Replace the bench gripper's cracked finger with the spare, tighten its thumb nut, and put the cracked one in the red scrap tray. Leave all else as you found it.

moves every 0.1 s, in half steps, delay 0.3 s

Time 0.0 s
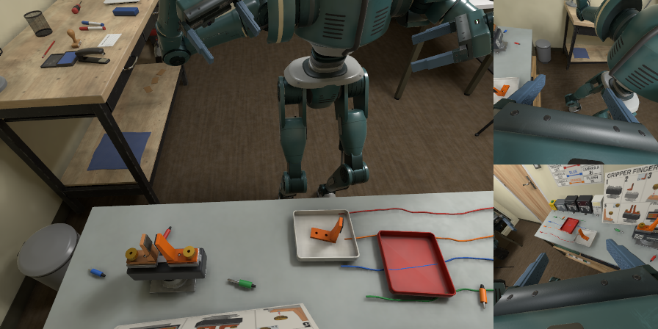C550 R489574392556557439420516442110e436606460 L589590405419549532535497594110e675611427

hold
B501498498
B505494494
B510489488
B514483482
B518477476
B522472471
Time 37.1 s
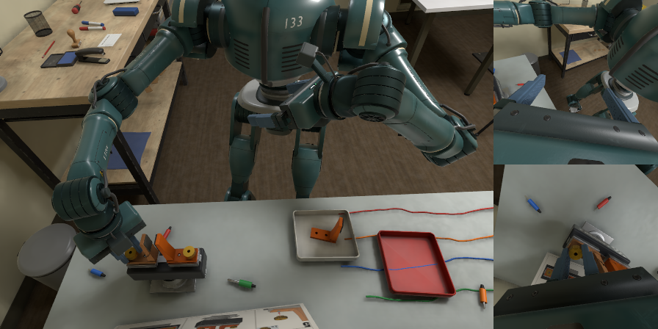C550 R428647313500600500571500570023e415597386 L506590365436549559567497574110e594611354

R500498500500384500500
R500498500500384500500
R500498500500384500500
R500498500500384500500
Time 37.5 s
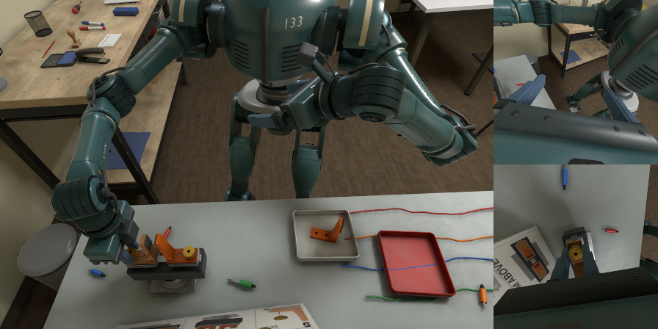C550 R428647313500600500490500599023e414596386 L506590365436549559567497574110e594611354

R500496500500386500500
R500496500500386500500
R500496500500384500500
R500496500500384500500
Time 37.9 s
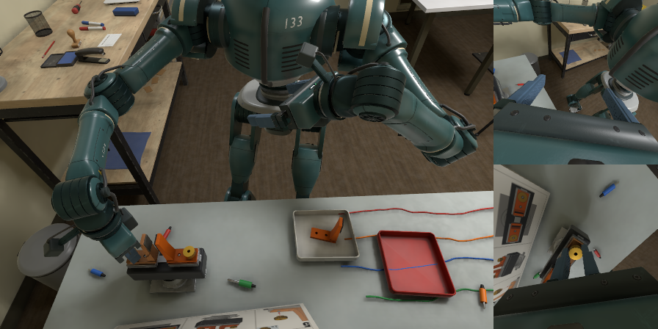C550 R428647313500600500419500559023e414595386 L506590365436549559567497574110e594611354

R500496500500384500500
R500496500498386501500
R500496500498384501500
R500496500501384502500
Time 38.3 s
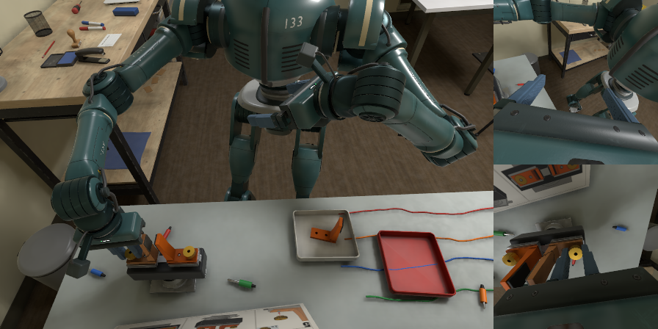C550 R428647313500600500402501479023e413594386 L506590365436549560567497574110e594611354

R500496500501384502500
R500494500498386501500
R500494500500384500500
R500494500500384500500
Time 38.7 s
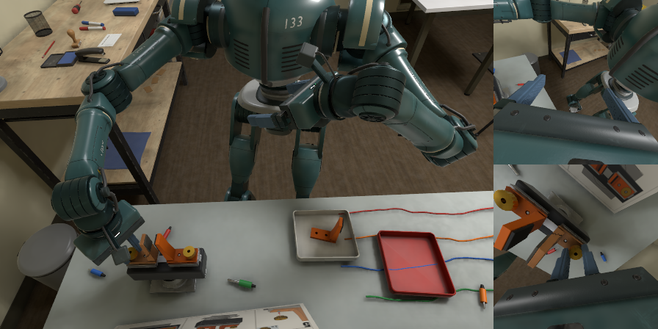C550 R428647313500600501450501414023e413593386 L506590365436549560567497574110e594611354

R500494500500384500500
R500494500500386500500
R500494500500386500500
R500494500500384500500
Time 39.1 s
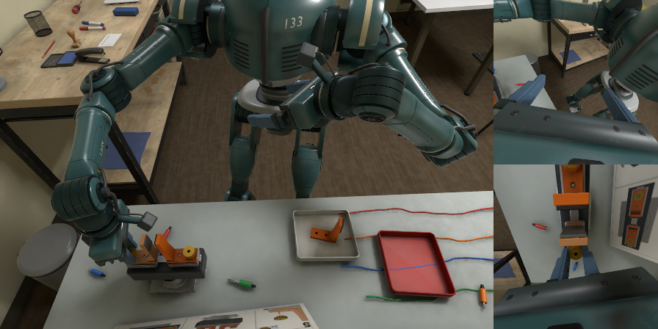C550 R428647313500600500531500405023e413592386 L506590365436549560567497574110e594611354

R500494500500392500500
R500494500500432500500
R500494500500474500500
hold
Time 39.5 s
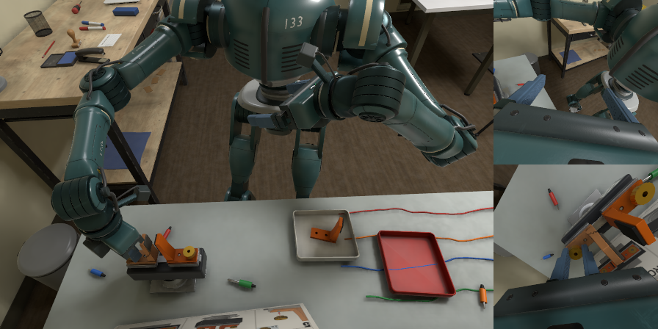C550 R428647313500600500591500459023e413591386 L506590365436549560567497574110e594611354

hold
R500494500500500500510
R500494500500500500508
hold
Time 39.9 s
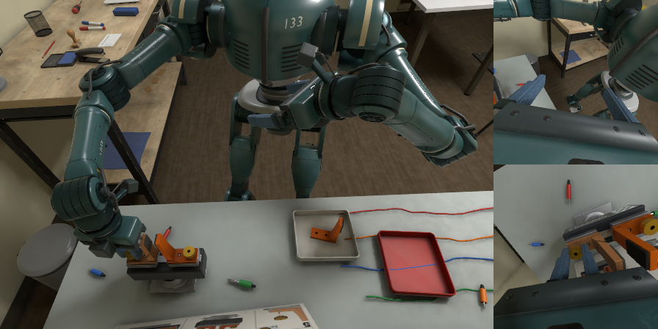C550 R428647313500600501599500488023e413591386 L506590365436549560567497574110e594611354

hold
R500504500500508500500
R500502500500546500500
R500502500500588500500
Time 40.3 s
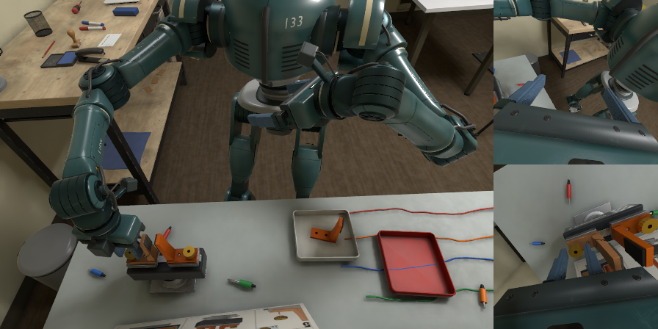C550 R428645313500600500599500488031e413590386 L506590365436549559567497574110e594611354

R500502500500610500500
R500502500500616500500
R501500502500616500500
R501500502500614500500
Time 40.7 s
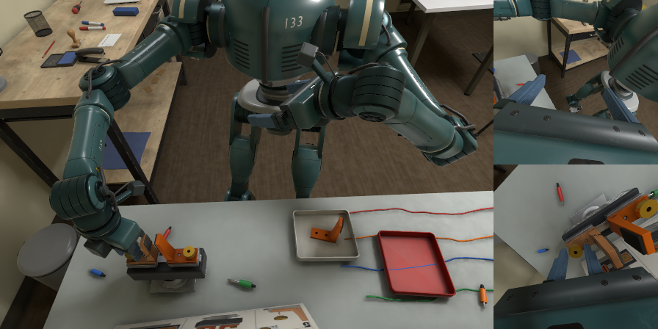C550 R428646313500600500591500458031e413591386 L506590365436549559567497574110e594611354

R500500500500616500500
R499500498500616500500
R500500500500614500500e501510502
R498500501500616500500
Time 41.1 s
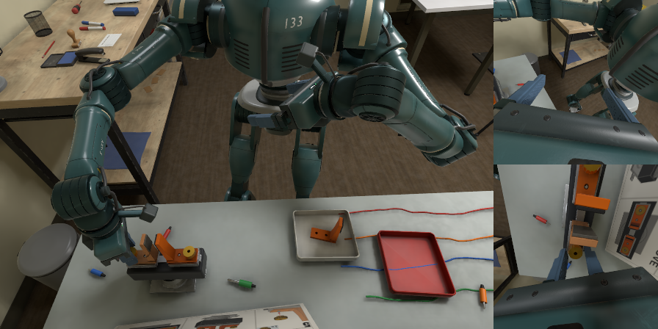C550 R428646313500600500539500408031e413591386 L506590365436549559567497574110e594611354

R500500500500614500500
R500500500498616501500
R500502500498614501500
R498502501499616498500
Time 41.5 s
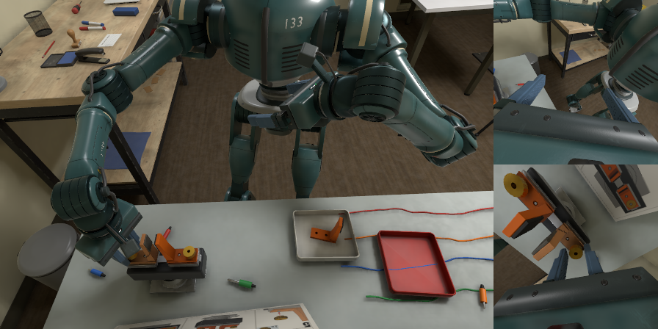C550 R428646313500600501449501414031e414593386 L506590365436549559567497574110e594611354

R500500500499616498500
R500500500500616500500
R502500499500614500500
R500500500500614500500
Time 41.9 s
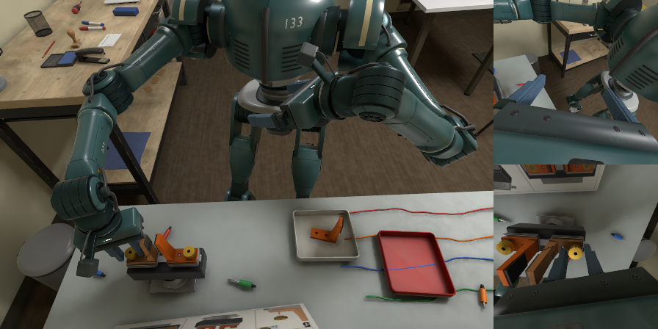C550 R428646313500600500402500481031e413594386 L506590365436549559567497574110e594611353

R500500500500614500500
R500502500500616500500
R500502500500616500500
R500500500500616500500
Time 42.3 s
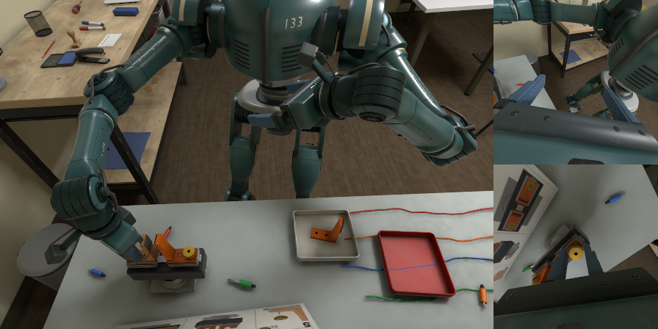C550 R428646313500600500420500560031e414594386 L506590365436549559567497574110e594611353

R500500500500616500500
R500500500500614500500
R500500500500614500500
R500500500500608500500
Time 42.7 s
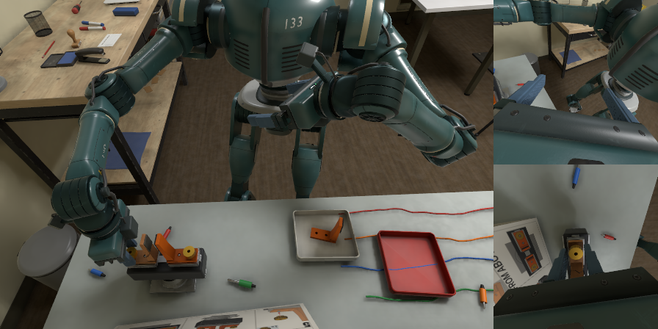C550 R428646313500600500491500600031e414595386 L506590365436549560567497574110e594611353

R500502500500570500500
R500500500500526500500
hold
R500500500500500500469
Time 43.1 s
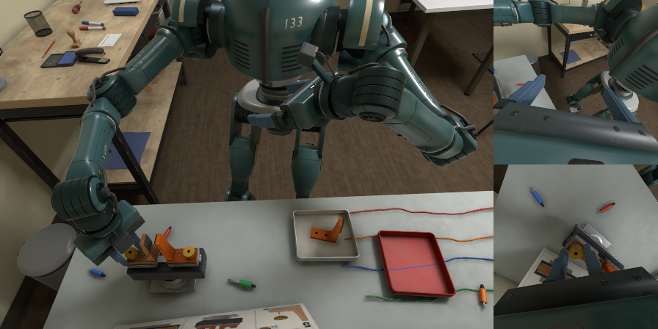C550 R428646313500600500567500575031e415596386 L506590365436549559567497574110e594611353

hold
hold
hold
R500500500500492500500
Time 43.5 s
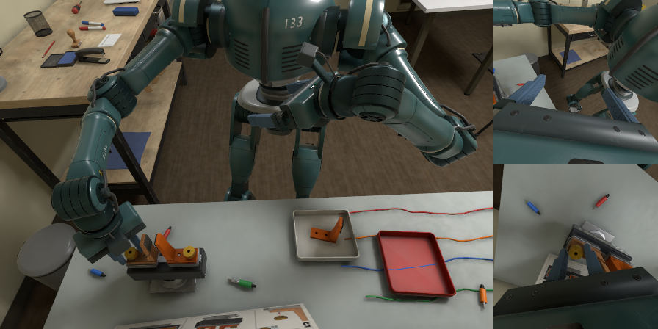C550 R428646313500600500575500566031e415597386 L506590365436549559567497574110e594611353

R500500500500452500500
R500500500500410500500
R500500500500390500500
R500500500500386500500
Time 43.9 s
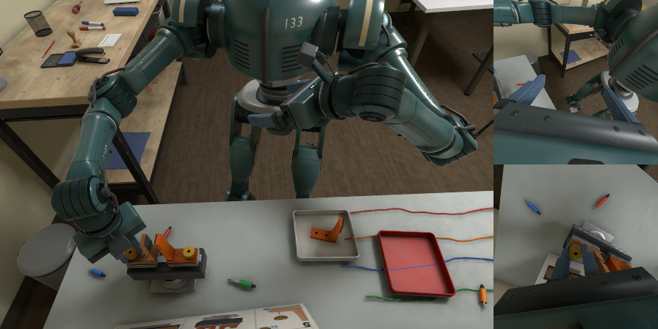C550 R428646313500600500575500567023e415597386 L506590365436549559567497574110e594611353

R500500500500386500500
R500498500500384500500
R500498500500384500500
R500498500500386500500
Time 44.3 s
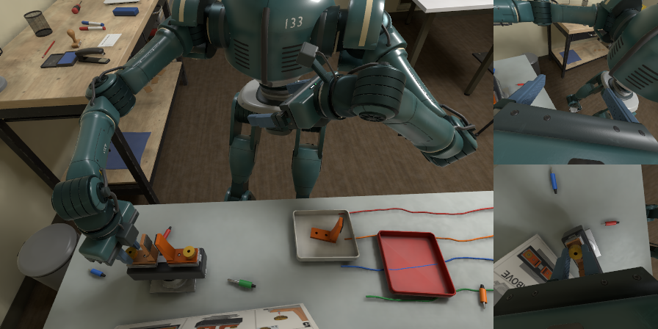C550 R428646313500600500511500599023e414595386 L506590365436549559567497574110e594611353

R499498498500386500500
R499498498500384500500
R499498498501384502500
R499498498501384502500
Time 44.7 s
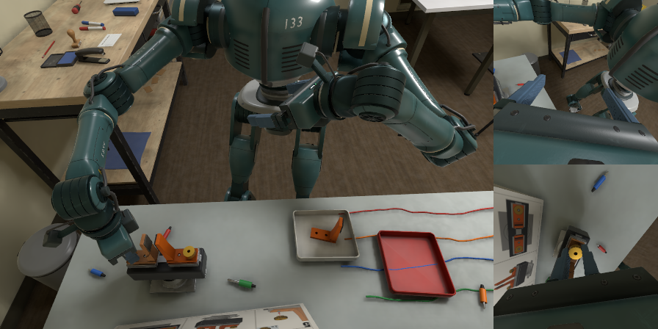C550 R428646313500600500434500575023e414594386 L506590365436549559567497574110e594611353

R499498498500384500500
R499498498498384501500
R500496500498384501500
R500496500500386500500
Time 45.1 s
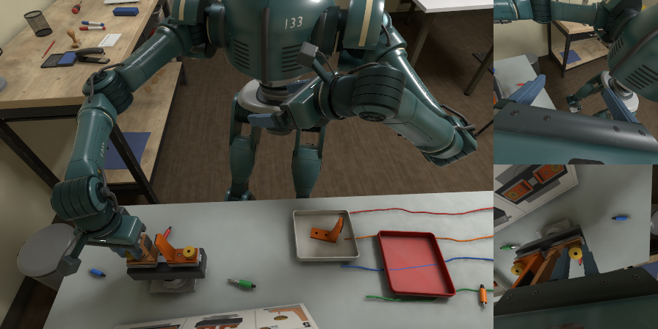C550 R428646313500600501401500511023e414593386 L506590365436549559567497574110e594611353

R502496499500384500500
R502496499500384500500
R502496499500384500500
R500496500500386500500
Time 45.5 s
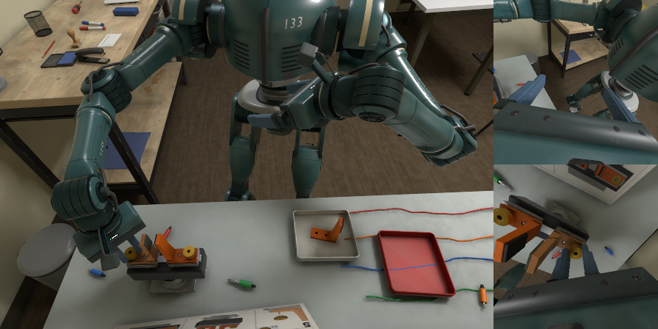C550 R428646313500600501433500426023e413592386 L506590365436549560567497574110e594611353

R500496500500386500500
R500496500500384500500
R500496500500384500500
R500500500500384500500
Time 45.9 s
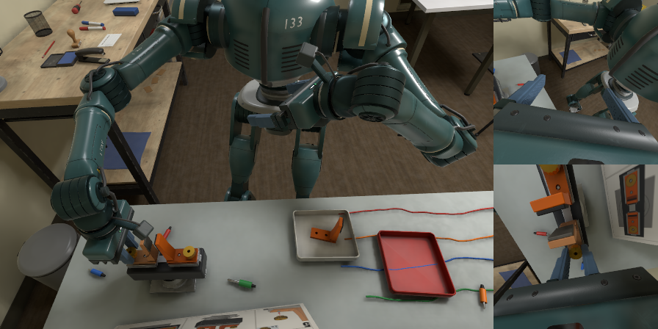C550 R428646313500600500499500400023e413591386 L506590365436549560567497574110e594611353

R500500500501386502500
R500500500501392502500
R500500500500432500500
R500500500500474500500
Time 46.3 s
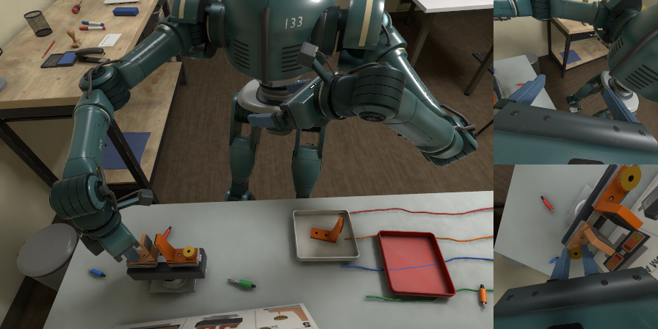C550 R428645313500600500581500441023e413590386 L506590365436549559567497574110e594611353

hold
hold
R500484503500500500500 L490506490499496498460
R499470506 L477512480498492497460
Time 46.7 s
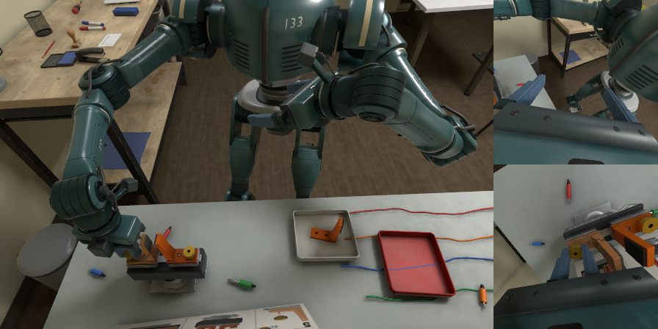C550 R428646313500600500599500488023e413590386 L506590365436549559567497574110e594611353

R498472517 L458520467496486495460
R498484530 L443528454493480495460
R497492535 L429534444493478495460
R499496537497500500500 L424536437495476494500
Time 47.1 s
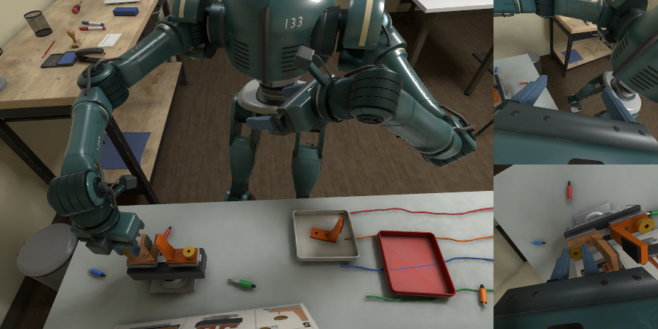C550 R428642313500600500599500488023e412589387 L503591363435550557565497576099e593611353

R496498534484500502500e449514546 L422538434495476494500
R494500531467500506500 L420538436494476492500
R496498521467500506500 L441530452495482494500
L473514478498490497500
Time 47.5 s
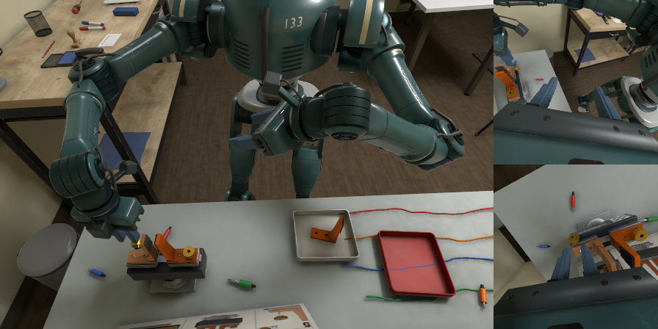C550 R428640320500600499599500488017e405588392 L490598352430555545553498585063e585610350

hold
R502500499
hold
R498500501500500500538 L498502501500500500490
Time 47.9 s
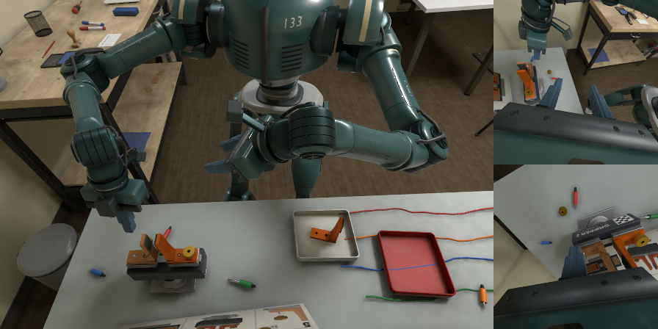C550 R427640324496598480599502488000e395591402 L478603343427559535542498591050e578609348

R491498507502504493500 L490510497500494500500
R481496515506508482500 L479522496500488497500
R476494522511514466500 L458538495499478496500
R480494523514520453500 L443554492498470494500
